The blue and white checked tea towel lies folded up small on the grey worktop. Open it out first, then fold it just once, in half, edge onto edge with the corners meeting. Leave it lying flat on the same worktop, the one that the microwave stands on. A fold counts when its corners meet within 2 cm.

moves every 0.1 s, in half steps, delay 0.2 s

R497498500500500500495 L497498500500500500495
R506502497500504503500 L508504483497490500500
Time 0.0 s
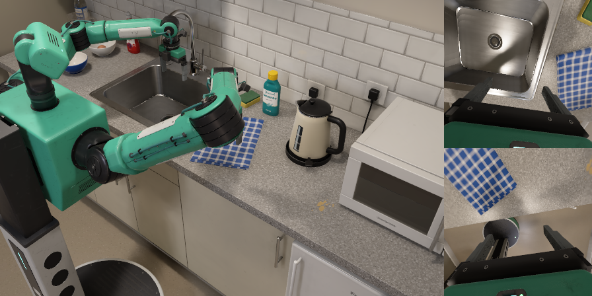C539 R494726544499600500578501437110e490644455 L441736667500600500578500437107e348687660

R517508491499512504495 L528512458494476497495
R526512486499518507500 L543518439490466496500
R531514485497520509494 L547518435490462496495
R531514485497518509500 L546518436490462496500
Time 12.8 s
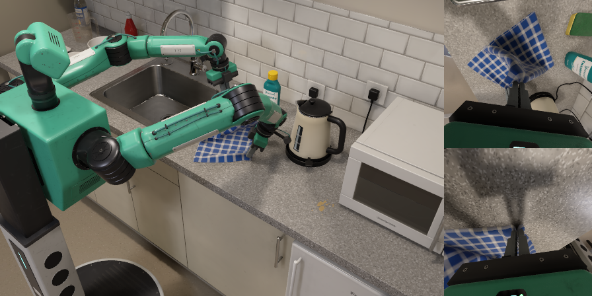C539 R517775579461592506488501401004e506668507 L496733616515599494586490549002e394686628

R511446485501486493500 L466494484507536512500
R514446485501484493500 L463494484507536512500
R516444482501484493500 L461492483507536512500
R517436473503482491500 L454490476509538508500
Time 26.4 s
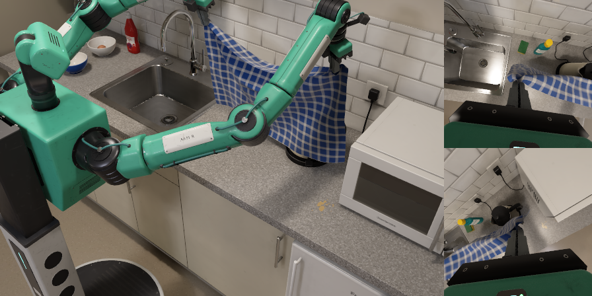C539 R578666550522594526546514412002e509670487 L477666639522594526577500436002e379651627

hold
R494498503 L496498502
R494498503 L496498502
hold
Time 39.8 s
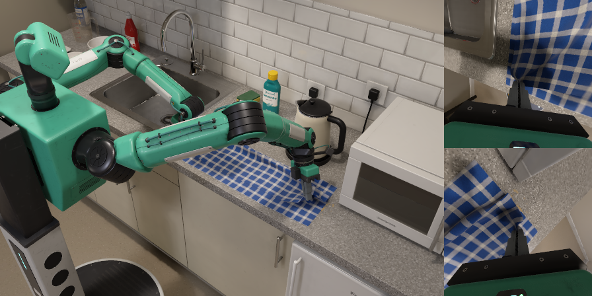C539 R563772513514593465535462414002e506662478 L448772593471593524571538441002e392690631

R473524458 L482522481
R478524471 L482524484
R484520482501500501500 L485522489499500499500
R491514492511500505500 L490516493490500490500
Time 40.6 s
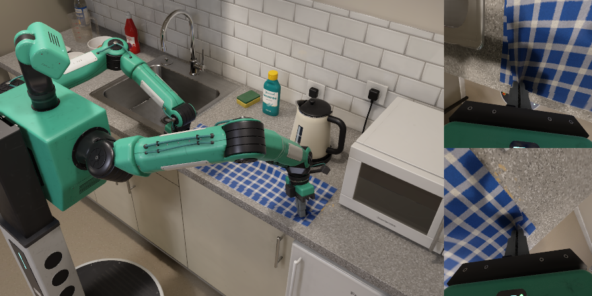C539 R557780504509597478537477410002e505667461 L445779589482597514575523438002e387695637

R499498499532500513511 L497502500478500474511
R500498494520500508500 L493500504485500484500
R500498489507500501519 L490500507493500493511
R501498490 L490498507499500499500
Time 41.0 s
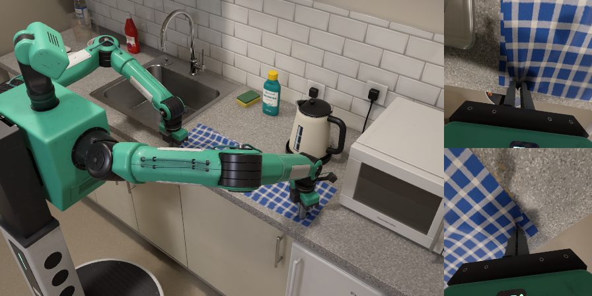C539 R558780504500600500538500408021e503676447 L444780590500600500577500437021e377697646

R501498490500500500509 L489498506500500500509
R501496490 L489500506
R500496489500500500507 L490500507500500500507
R500496489 L492498506
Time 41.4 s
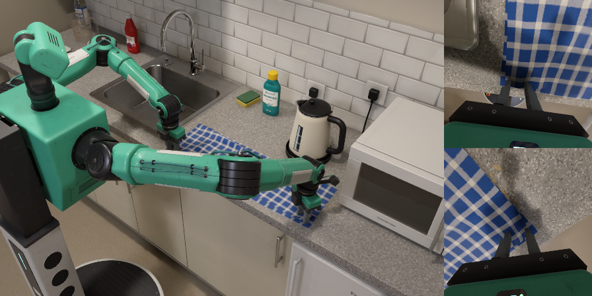C539 R559780502500600500538500408030e502677445 L442780591500600500577500437031e374697648

R500494492 L492496506
R498476496 L493478504
R497456497 L496458502
R494436500 L499438499
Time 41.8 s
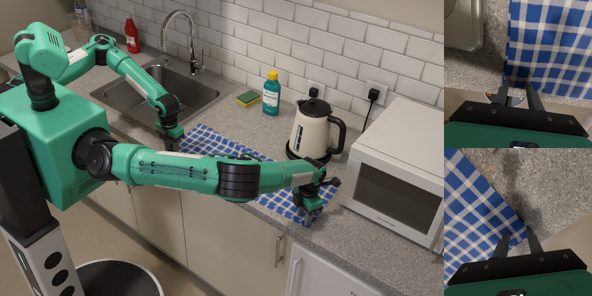C539 R559778501500600500538500408037e501677443 L441777592500600500577500437038e373696649

R493426502 L500428497
R493418507 L507420498
R492416514 L511418500
R492412517 L516414498
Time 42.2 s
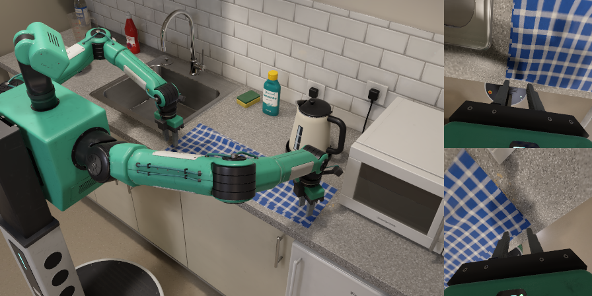C539 R559762502500600500538500408037e498673440 L443761592500600500577500437038e372689649

R491418516 L516420498e508458486
R492448509 L508450497e504468490
R494480503 L501482499e505492494
hold
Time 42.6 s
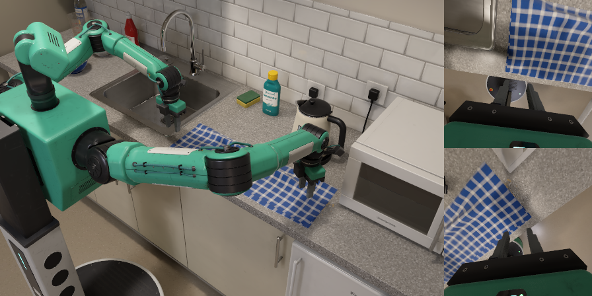C539 R558749505500600500538500408037e496667440 L445748591500600500577500437038e372680647

hold
R486506509500510500500 L507506496501484499500
R478512518500522500500 L517512488501468499500
R474516522500526500500 L524516484500462500500
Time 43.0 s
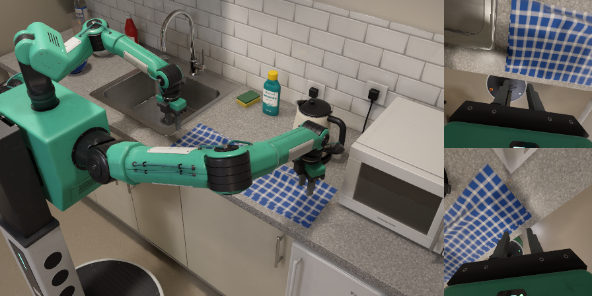C539 R557750506500600500536500407037e496666440 L447749591500600500580500440038e373680646

R474516522500526500500 L525518485500462500500
R474514522500526500500 L524518484500462500500
R474514522501526499500 L522516485500462500500
R474514522501526499500e505486524 L522516485500462500500
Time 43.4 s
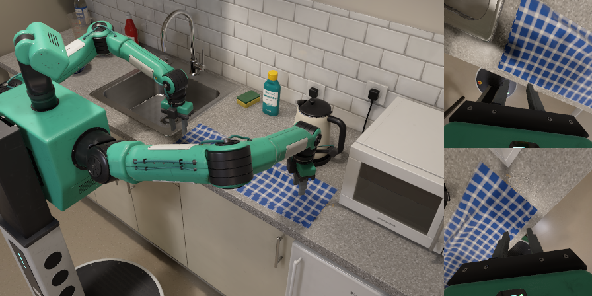C539 R552754510500600499517500401037e497664443 L452753588500600500594500465038e379682642

R474516522500526500500 L522516485501462499500
R475516523500526500500 L524516484500462497500
R475514523500526500500 L525516485499460499500
R474514522501526499500 L522516485500462500500e526502475
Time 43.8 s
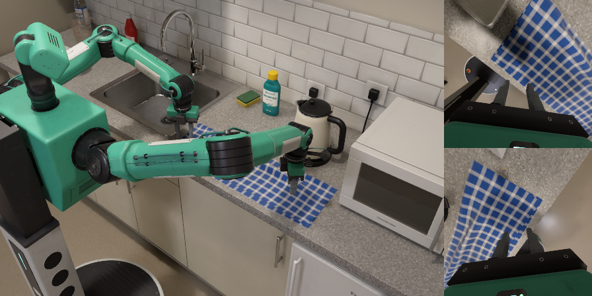C539 R547758515500600499497499400037e497661448 L458757585500600500600500493038e384684638

R474514522503526500500 L522514485501462499500e527504474
R472514521501526501500 L524514484501462499500e526510475
R474516522500526500500 L522516485500462500500e526514475
R475514523500526500500 L522516485500462500500e523510475
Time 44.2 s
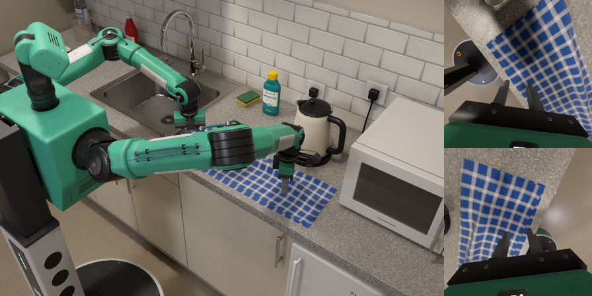C539 R542761520500600500478500403037e498659452 L464760582500600500598500521038e389685634

R475514523500526500500 L522516485499462499500
R474514522501526499500 L524516484499462499500
R474514522501526499500 L524516484501462499500
R474516522500526500500 L522516485501462499500
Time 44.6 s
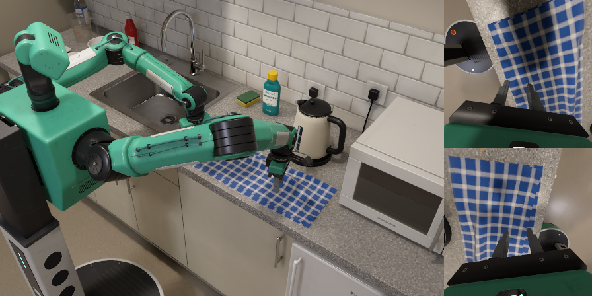C539 R537765525500600499459500409037e499656458 L469764579500600499588501548038e394687629

R474516522501526501500 L522514485500462500500
R474516522501526501500 L524516486500462500500
R477514522501524499500 L522514485501466499500
R483508512501516499500 L512508490501478499500
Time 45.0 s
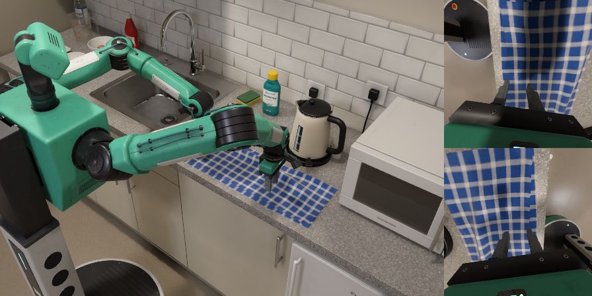C539 R532770530500600500440500420037e500654465 L476769575499600500568500573038e398689623

R492500503500506500500
hold
R497496500
hold
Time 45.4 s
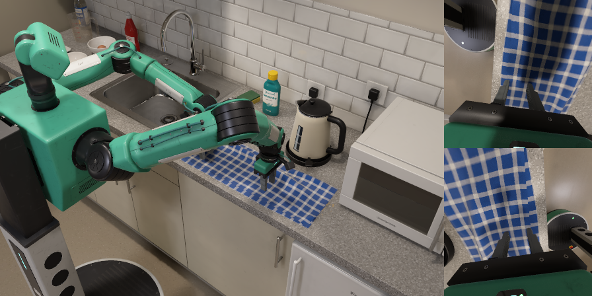C539 R531770531500600500436500423037e500653468 L477769575500600500563500577038e400690621

hold
R493526504 L504528498
R490552507 L510554498
R492548506 L507548498
R496526502 L503526500
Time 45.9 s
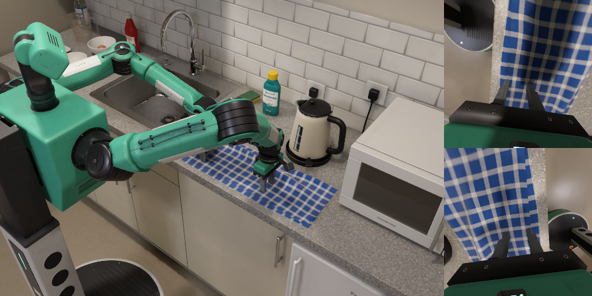C539 R530777532500600499436499423037e502656471 L478777574500600500563500577038e401694620

R496514499 L496514499
R496510499 L494512497
R497506500
hold
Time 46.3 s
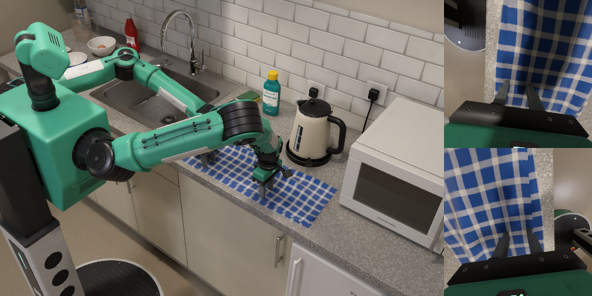C539 R530781532500600500436500423037e503658473 L479780574500600500563500577038e402697619

hold
R500502503500500500490 L500502503500500500490
R503500506501500499490 L503502506500500500490
R504500507501500499490 L503502508500500500490
R504500507500500500490 L505502510500500500490
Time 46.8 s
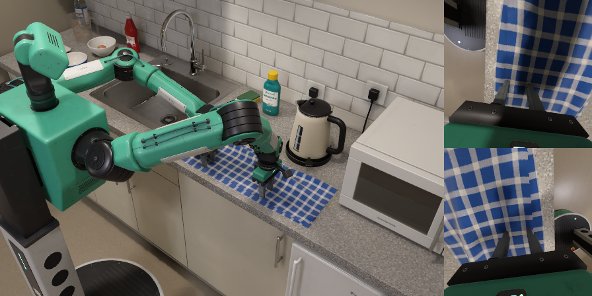C539 R530781533500600500437500423028e504658474 L479780575500600500563500577028e402697619

R506500508500500500490 L505502510500500500490
R506500508501500499491 L505502510500500500491
R504500507501500499492 L506502508501500499494
R504500507 L504502507
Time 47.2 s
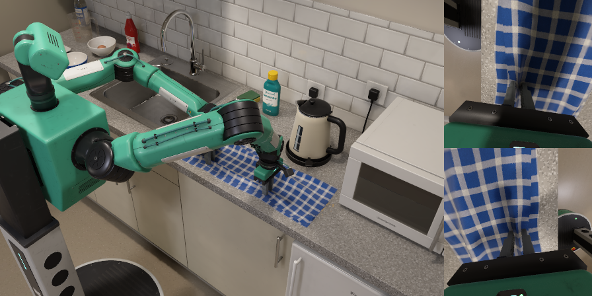C539 R531781534500600499437500423008e504659475 L480780576500600500563501577009e402698619

R503500506500500500495 L502502504500500500495
hold
hold
hold
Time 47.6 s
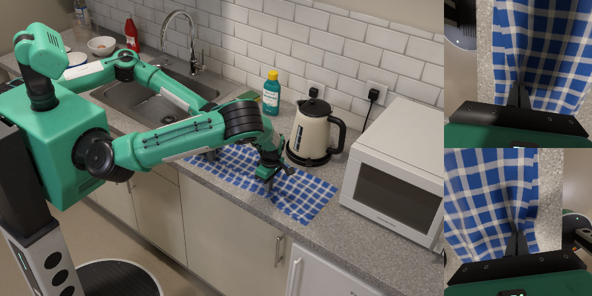C539 R532781535500600500437500423002e504659476 L481780577500600500563500577002e402698619

R496488499 L497488500
R496474496 L494476497
R490472490 L490472493
R484478485 L484478488
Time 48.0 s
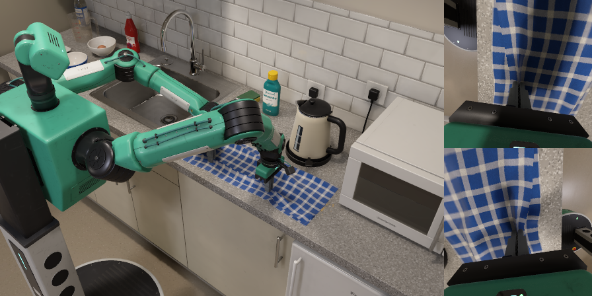C539 R532779535500600500437500423002e504658474 L481778577500600500563500577002e402697619

R480486481 L482486484
R482492481 L484492485
R488496489 L491496492
L494498497
